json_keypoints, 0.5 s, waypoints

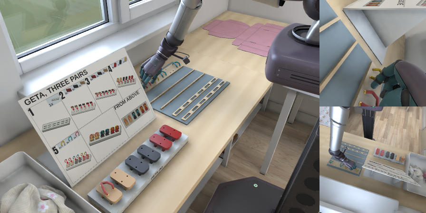R 640 -11 35, 34 -1 -94, 10 99 3, 28, tips 15 17 124, 15 77 126, 6 44 74, -10 40 66, -21 39 60. Base. Camera 58 839 703, 41 -67 -61, -85 -52 0
{"arm": {"points": [598.3, -10.2, 147.4, 637.2, -35.0, 34.1, 641.9, 12.7, 35.4], "thumb": [15.0, 17.1, 124.4], "index": [14.7, 76.6, 125.6], "middle": [6.4, 43.5, 73.9], "ring": [-10.0, 40.3, 65.9], "little": [-21.3, 38.9, 59.8]}, "base": [0.0, 0.0, 0.000]}

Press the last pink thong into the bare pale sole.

{"arm": {"points": [598.3, -10.2, 146.7, 637.8, -29.1, 33.5, 641.4, 6.8, 34.5], "thumb": [15.1, 24.8, 124.4], "index": [14.8, 66.0, 125.6], "middle": [6.4, 43.6, 74.1], "ring": [-10.0, 40.2, 65.5], "little": [-21.0, 38.8, 59.8]}, "base": [0.0, 0.1, 0.000]}
